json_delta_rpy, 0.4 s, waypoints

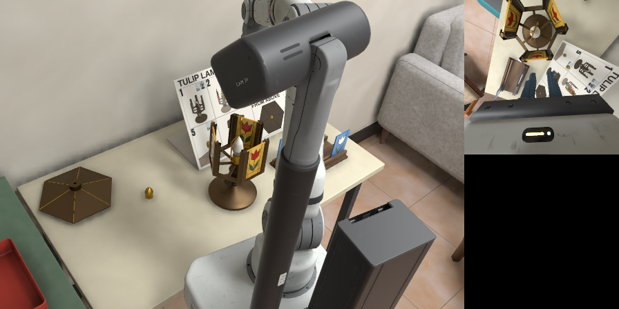R 496 -134 1085, 0 1 -100, 74 67 1, 22. Base. Camera -428 477 1826, 63 -40 -67, -47 -88 8

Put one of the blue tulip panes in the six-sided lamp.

{"arm": {"position": {"x": -7.2, "y": -140.9, "z": -45.6}, "rotation": {"roll": -0.3, "pitch": 0.2, "yaw": -28.4}}}
